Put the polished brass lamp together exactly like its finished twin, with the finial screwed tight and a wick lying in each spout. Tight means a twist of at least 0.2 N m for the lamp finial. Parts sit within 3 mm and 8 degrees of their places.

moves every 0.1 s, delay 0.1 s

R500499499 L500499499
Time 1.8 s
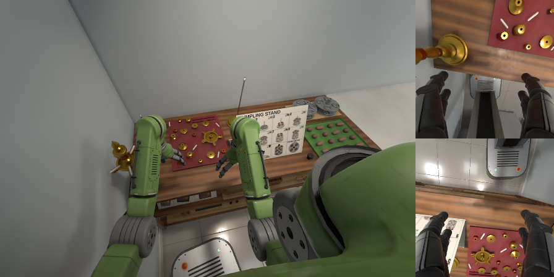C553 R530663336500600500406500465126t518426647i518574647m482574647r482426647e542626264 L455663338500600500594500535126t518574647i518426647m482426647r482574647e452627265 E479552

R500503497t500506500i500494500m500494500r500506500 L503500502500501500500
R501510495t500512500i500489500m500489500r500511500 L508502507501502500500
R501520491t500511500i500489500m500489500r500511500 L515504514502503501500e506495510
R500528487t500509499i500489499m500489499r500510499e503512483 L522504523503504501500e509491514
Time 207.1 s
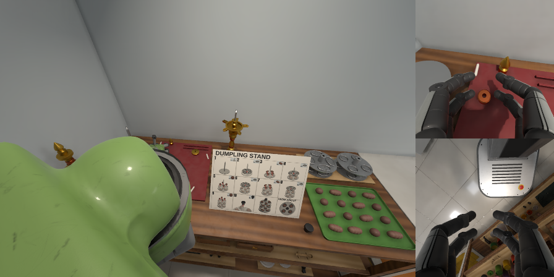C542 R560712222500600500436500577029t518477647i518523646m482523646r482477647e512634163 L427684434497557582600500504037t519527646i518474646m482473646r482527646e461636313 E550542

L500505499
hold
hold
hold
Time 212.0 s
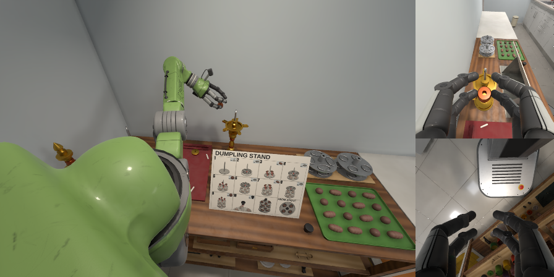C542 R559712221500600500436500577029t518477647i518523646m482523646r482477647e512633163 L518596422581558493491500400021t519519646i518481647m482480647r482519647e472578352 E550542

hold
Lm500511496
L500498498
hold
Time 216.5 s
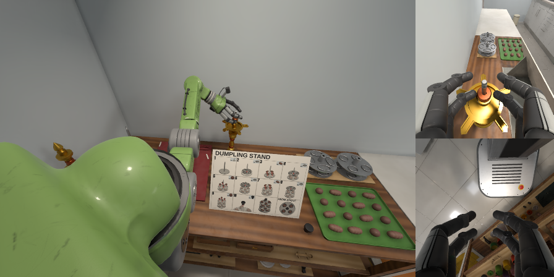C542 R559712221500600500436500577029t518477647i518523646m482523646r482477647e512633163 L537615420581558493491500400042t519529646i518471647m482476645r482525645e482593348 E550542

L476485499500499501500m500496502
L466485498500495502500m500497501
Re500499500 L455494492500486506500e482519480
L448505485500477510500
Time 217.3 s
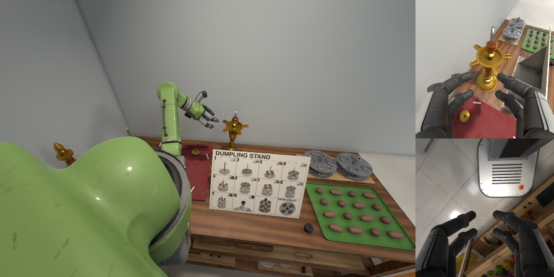C542 R560712222500600500436500577029t518477647i518523646m482523646r482477647e512633164 L504618413566569528539501408042t519529646i518471647m482471647r482528646e472608330 E550542

Re500499500 L458534469498470502500e499541446
L459536467499471501500
L462537465500472500500
L463537464501473499500
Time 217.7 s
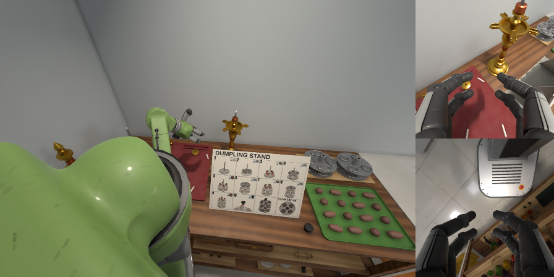C542 R560711222500600500436500577029t518477647i518523646m482523646r482477647e512633164 L485631401547571552574500433042t519529646i518471647m482471647r482528646e471624307 E550542

L465538463502474498500
L466539462503475498500
L468539462504477499500
L469540461505478499500
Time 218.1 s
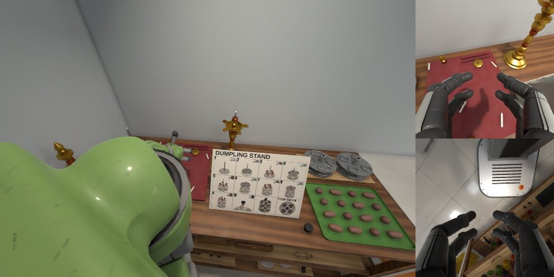C542 R560711222500600500436500577029t518477647i518523646m482523646r482477647e512633164 L469647386527568568593499464042t519529646i518471647m482471647r482528646e476635281 E550542

L470540461506479499500
L471539461507480500500
L475534466506483501500
L479529471505486501500
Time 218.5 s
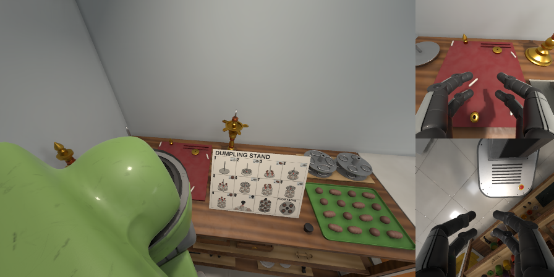C542 R560711222500600500436500577029t518477647i518523646m482523646r482477647e512633164 L456663371507561579600499492042t519529646i518471647m482471647r482528646e488638258 E550542

L485523479504491501500
L490517487503494500500
L495509494
hold
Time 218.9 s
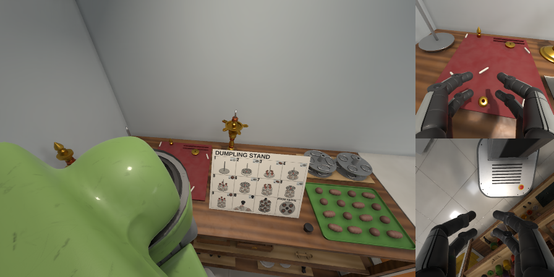C542 R559711222500600500436500577029t518477647i518523646m482523646r482477647e512633164 L450671363497557582600499504042t519529646i518471647m482471647r482528646e497637250 E550542

L500501499
hold
L500500500
hold
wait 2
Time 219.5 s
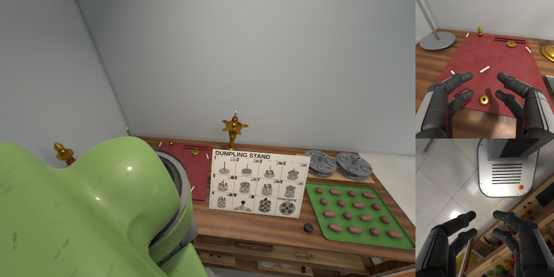C542 R560711222500600500436500577029t518477647i518523646m482523646r482477647e512633164 L450671363497557582600500504042t519529646i518471647m482471647r482528646e498637250 E550542

L500501501
L501501502
L501501502
hold
hold
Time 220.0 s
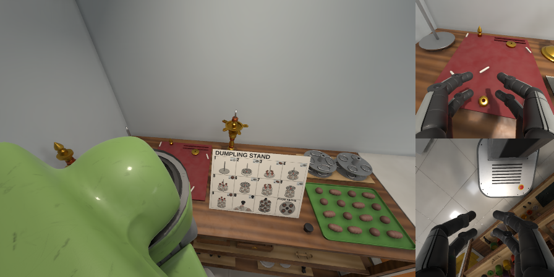C542 R560711222500600500436500577029t518477647i518523646m482523646r482477647e512633164 L450671363497557582600500504042t519529646i518471647m482471647r482528646e497637250 E550542

L499507500
L499515500500500501500
L500521500
L500523500
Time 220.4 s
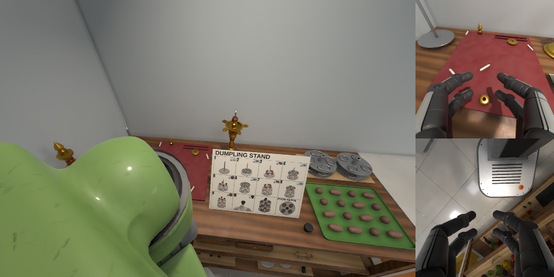C542 R560711222500600500436500577029t518477647i518523646m482523646r482477647e512633164 L450676363497557582600500504042t519529646i518471647m482471647r482528646e497637250 E550542

L500523499
L500520500
L500515500
L500511500
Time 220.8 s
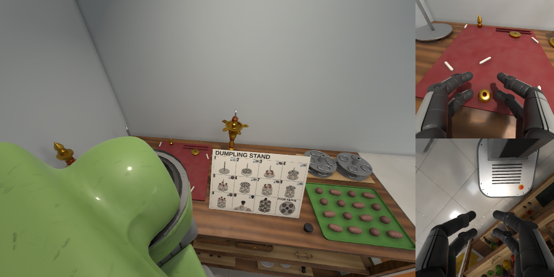C542 R560711222500600500436500577029t518477647i518523646m482523646r482477647e512633164 L450685363497557582600500504042t519529646i518471647m482471647r482528646e497639250 E550542

L500506500
L500502500
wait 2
Lt500495500i500506500m500506500r500495500
Lt500489500i500510500m500510500r500490500
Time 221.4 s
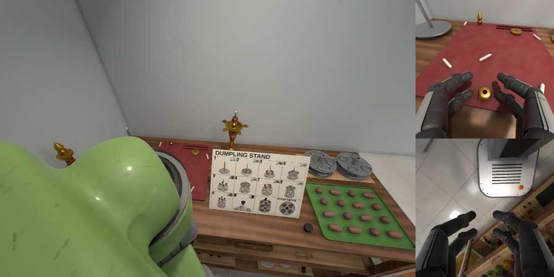C542 R560711222500600500436500577029t518477647i518523646m482523646r482477647e512633164 L450687363497557582600500504042t519529646i518471647m482471647r482528646e497639250 E550542

Lt500493498i500511497m500511497r500490498
Lt500499500i500501500m500501500r500500501
Lt500498501i500502501m500499501r500501501
Lt500489497i500514496m500515495r500485495
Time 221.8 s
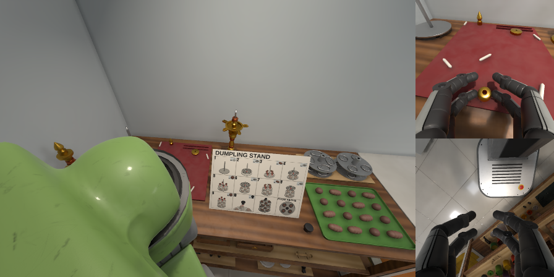C542 R560711222500600500436500577029t518477647i518523646m482523646r482477647e512633164 L450687363497557582600500504024t519521645i518481645m482479646r482521646e497639250 E550542

Lt500477490i500531485m500532485r500468485
Lt500475487i500536479m500539479r500462479
Lt500509504i500488505m500500501r500499501
hold
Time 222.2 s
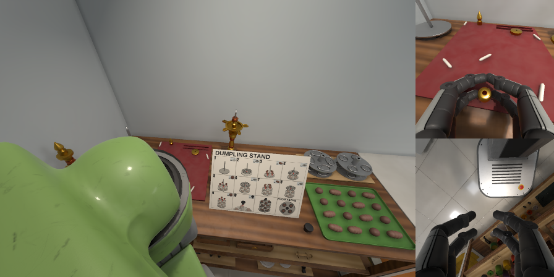C542 R560711222500600500436500577029t518477647i518523646m482523646r482477647e512633164 L450687363497557582600500504000t519507641i518497639m482482645r482519645e497639250 E550542

Lm500500502
hold
Lm500502500r500497500
hold
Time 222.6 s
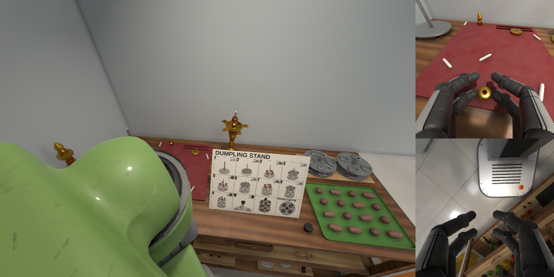C542 R560711222500600500436500577029t518477647i518523646m482523646r482477647e512633164 L450687363497557582600500504021t519519646i518482646m482479648r482521647e497639250 E550542

Lm500503499r500496500
hold
L500499500r500496499
L500497500m500504498
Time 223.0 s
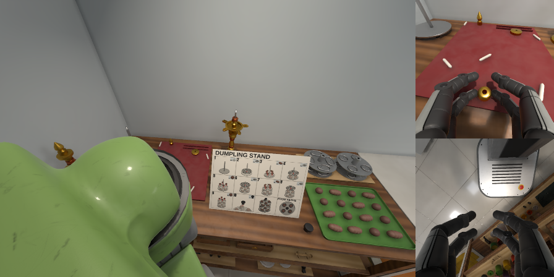C542 R560711222500600500436500577029t518477647i518523646m482523646r482477647e512633164 L450687363497557582600500504021t519519646i518481646m482480648r482520648e497639250 E550542

L500493500r500495498
L500487501
L502478502500501500500
L507470505499504500500m500505498
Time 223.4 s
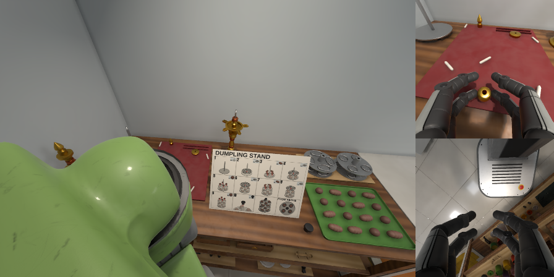C542 R560711222500600500436500577029t518477647i518523646m482523646r482477647e512633164 L450683363497557582600501504021t519519646i518481646m482479647r482520647e497639250 E550542

L513462512499510500500r500495498
L521457519499517500500m500506498
L526455524499523500500m500506499
L530455527499527500500e471506540
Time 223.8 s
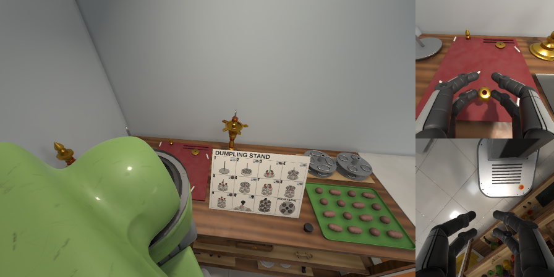C542 R559712222500600500436500577029t518477647i518523646m482523646r482477647e512633164 L457667369510558580599501487021t519519646i518481646m482480646r482520647e493638253 E550542

L532456530499529499500m500507499r500494498e467505548
L533457531499530499500
L533458531500530499500
L534458531500529500500m500507498
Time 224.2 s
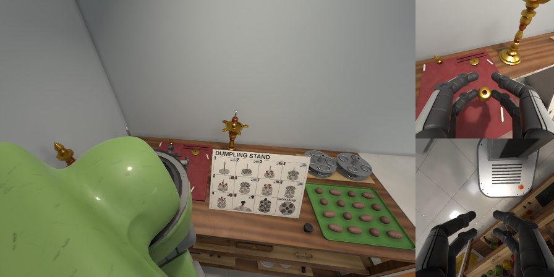C542 R560712222500600500436500577029t518477647i518523646m482523646r482477647e512633164 L472649381541559569586500449021t519519646i518481647m482480647r482520647e481639271 E550542

L535458532500527500500r500493498
L536458532500525499500
L536459531501523499500m500508497
L536458531501521499500
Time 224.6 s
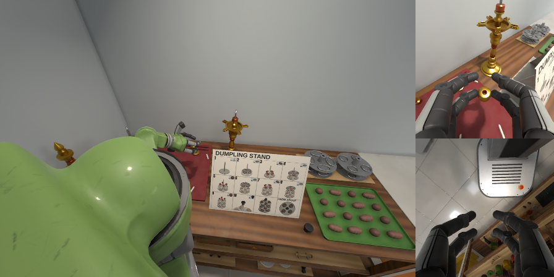C542 R560712222500600500436500577029t518477647i518523646m482523646r482477647e512633164 L487632393564559549561500421021t519519646i518481647m482480647r482520647e471632295 E550542

L536456531500520499500r500492498
L536456530500518499500
L535456529501516499500
L535457528501514499500r500491497e505462548
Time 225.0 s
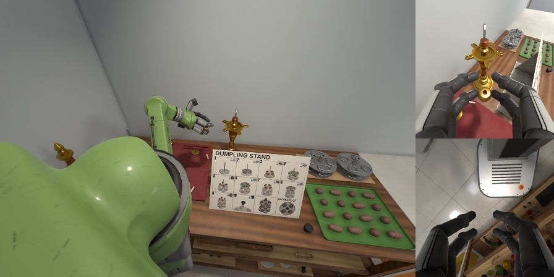C542 R560712222500600500436500577029t518477647i518523646m482523646r482477647e512633164 L502615405575559530537500407021t519519646i518481647m482481647r482520647e469618318 E550542

L532459525501513499500e507463543
L528465521501510499500
L522472515501507499500m500508497r500491497
L516480510501505500500
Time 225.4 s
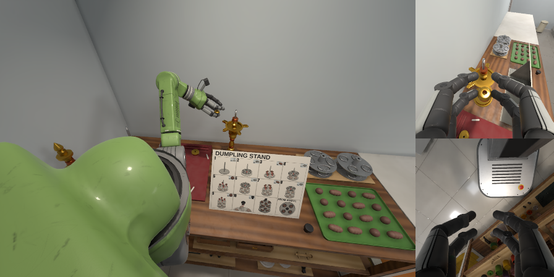C542 R560712221500600500436500577029t518477647i518523646m482523646r482477647e512633163 L515600415580558516520500402021t519519646i518481647m482481647r482520647e471602336 E550542

L510487505m500509497r500490497
hold
hold
hold
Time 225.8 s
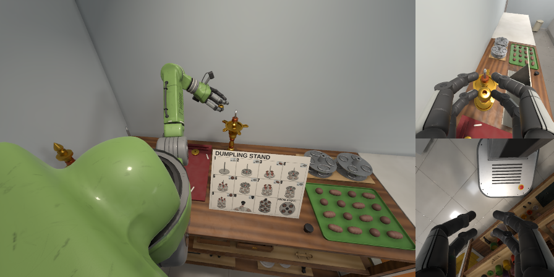C542 R560712221500600500436500577029t518477647i518523646m482523646r482477647e512633164 L518596418580558514517500401021t519519646i518481647m482481646r482520647e473596341 E550542

L500499499
hold
Lm500510498
Lr500489497
hold
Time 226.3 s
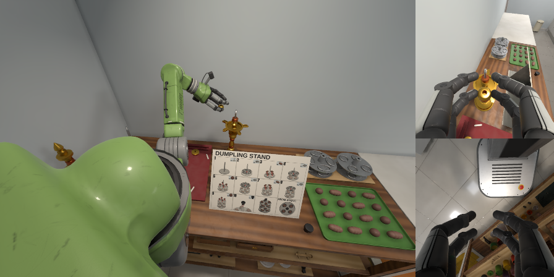C542 R560712221500600500436500577029t518477647i518523646m482523646r482477647e512633163 L518596418580558514517500401021t519519646i518481647m482480647r482519647e473596341 E550542

Lm500510497
L500498498
L500497497m500511496
hold
L499498497
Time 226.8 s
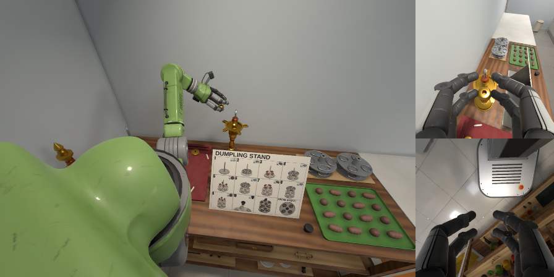C542 R560712221500600500436500577029t518477647i518523646m482523646r482477647e512633163 L518596418581558514517500401021t519519646i518481647m482480647r482519647e473596341 E550542

hold
Lm500511496r500489496
hold
L507499500
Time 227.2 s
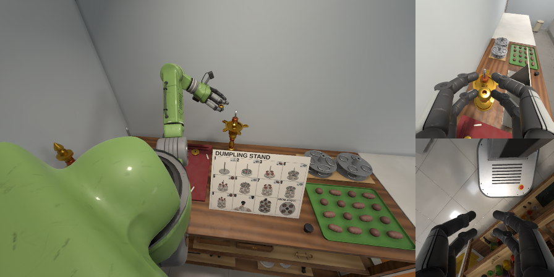C542 R560712221500600500436500577029t518477647i518523646m482523646r482477647e512633164 L518596417581558514517500401021t519519646i518481647m482481647r482519647e473596341 E550542

L516500501
L526499502
L533499504500500500500r500488496
L534499504m500511495
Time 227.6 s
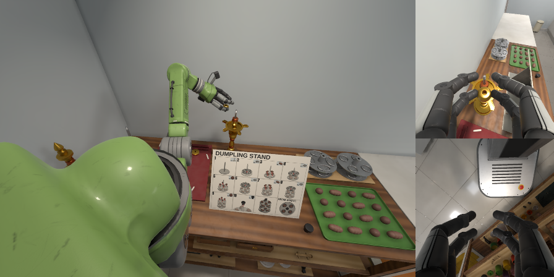C542 R560712221500600500436500577029t518477647i518523646m482523646r482477647e512633164 L526596419581558514517500401021t519519646i518481647m482481647r482519647e476596341 E550542

L529501503
L521503502m500512495
L512504500m500512496
L505504499
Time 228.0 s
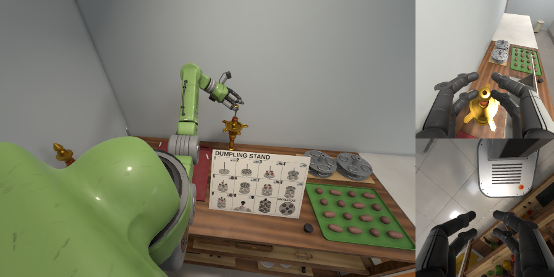C542 R559712221500600500436500577029t518477647i518523646m482523646r482477647e512633163 L537597420580558514517500401021t519519646i518481647m482481646r482519647e482596343 E550542

L501506498r500488495
L500507498
L500508498
L500510498
